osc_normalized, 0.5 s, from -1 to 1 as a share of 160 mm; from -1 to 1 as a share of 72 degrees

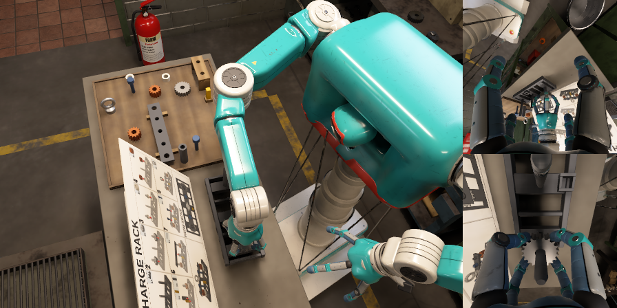R 474 47 77, 0 0 -100, -45 89 0, 47, tips 0 -28 122, 29 0 122, 0 32 123, -31 0 123. L 350 230 189, 18 -36 -92, 33 90 -28, 126, tips 0 73 123, 73 0 123, 0 -73 123, -73 0 123. Camera 699 290 1005, -31 -43 -85, -85 53 3

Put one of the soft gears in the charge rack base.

[0.005, -0.005, -0.078, 0.000, 0.000, 0.000, 0.49, 0.000, 0.000, 0.000, 0.000, 0.000, -0.006, 0.000, 0.006, 0.000, 0.002, 0.000, -0.001, 0.000, 0.000, 0.000, 0.000, 0.000, 0.000, -1.00, 0.000, 0.000, 0.000, 0.000, 0.000, 0.000, 0.000, 0.000, 0.000, 0.000, 0.000, 0.000]
